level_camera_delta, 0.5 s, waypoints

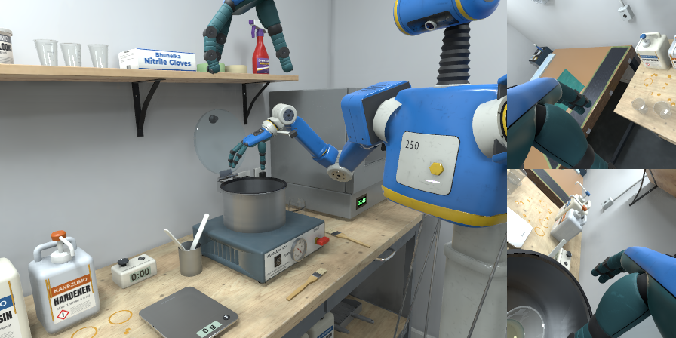R -26 229 1140, -24 97 6, -87 -19 -45, 96, tips 15 -12 123, 21 106 124, 4 106 125. L -1 -49 511, 0 100 0, 93 0 38, 96, tips 15 12 123, 21 -106 124, 4 -106 125. Base. Camera 549, -1 21 98, 100 4 0

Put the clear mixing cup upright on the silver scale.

R516528499492509472500t500500500i500500500m500500500 L500500500500500500500 B500500500
